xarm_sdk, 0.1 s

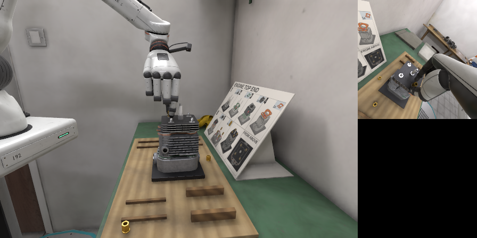R 549 169 1005, 0 0 -100, 37 -93 0, 9, tips 21 45 176, 22 88 178, 9 62 102, -14 58 89, -31 57 80. Base. Camera 686 -410 1144, -18 94 -28, 98 18 -1
arm.set_servo_cartesian([548.8, 168.9, 1004.5, 179.9, 0.3, 22.0])
arm.set_gripper_position(54)
arm.move_thumb(21.3, 44.9, 176.4)
arm.move_index(22.1, 87.9, 178.0)
arm.move_middle(8.9, 61.7, 101.7)
arm.move_ring(-13.8, 58.4, 88.5)
arm.move_little(-30.7, 57.0, 79.7)
base.move(0.0, 0.0, 0.0)

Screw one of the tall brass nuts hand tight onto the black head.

arm.set_servo_cartesian([547.2, 169.6, 1006.0, 179.8, -0.3, 35.5])
arm.move_index(22.8, 87.6, 178.0)
arm.move_middle(8.8, 61.7, 104.6)
arm.move_ring(-14.8, 58.4, 91.5)
arm.move_little(-30.6, 56.5, 81.3)
